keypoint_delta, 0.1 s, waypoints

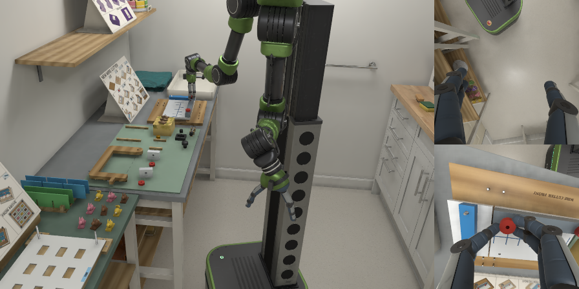R -130 849 2262, -1 100 -3, 21 -3 -98, 19, tips 0 -19 145, 12 18 146, -12 17 146. L 195 781 1068, -1 100 6, 88 4 -47, 126, tips 0 75 145, 12 -74 147, -12 -74 147. Base. Camera 949, 1 46 89, 100 -3 0

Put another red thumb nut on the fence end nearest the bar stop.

R500512498503500485497500515t500507498i500492497m500493498 L500500499500501500500501500 B500499500
